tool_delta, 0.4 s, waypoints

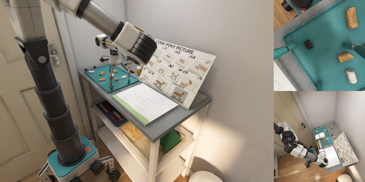R -131 516 888, 0 100 0, 36 0 93, 137, tips 0 -75 200, 65 37 200, -64 37 200. Base. Camera 532, 0 55 84, 100 0 0

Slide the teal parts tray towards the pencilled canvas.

R482487501500500500501t500500500i500500500m499500500
